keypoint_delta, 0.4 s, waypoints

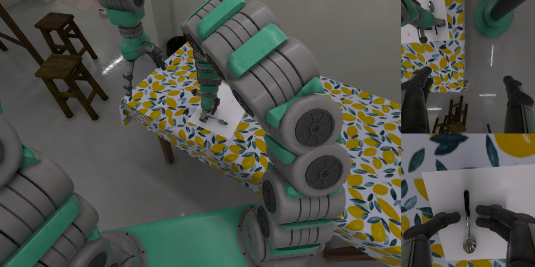R 35 724 569, 1 100 0, 48 0 88, 24, tips 0 -21 129, 12 20 130, -12 20 130. L -176 439 502, 0 100 0, -56 0 -83, 126, tips 0 75 145, 12 -74 147, -12 -74 147. Camera 731, 0 84 55, 100 0 0

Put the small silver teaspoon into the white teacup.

R500509499497501498501501506t500500500i500500500m500500500
